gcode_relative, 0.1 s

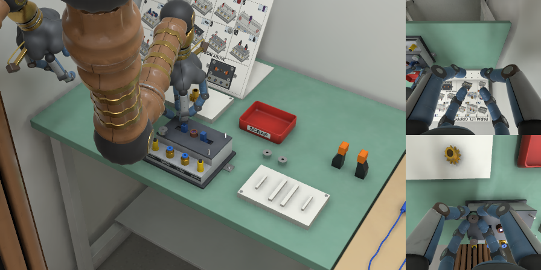R 551 84 80, 0 0 -100, -61 -79 0, 29, tips 0 -25 179, 25 0 179, 3 23 178, -26 -1 178. L 380 304 221, 46 6 -88, -72 61 -33, 50, tips 0 35 179, 35 0 179, 0 -35 179, -34 0 179. Base. Camera -348 -800 1102, 56 50 -66, 67 -74 0

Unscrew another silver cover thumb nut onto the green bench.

T1 G91 G1 X0.0 Y0.0 Z0.0 A0.0 B0.1 C-0.9 S32.0
T1 M100 (middle) -1.1 1.0 0.2
T2 G91 G1 X0.0 Y0.0 Z0.0 A0.0 B0.0 C0.0 S49.1
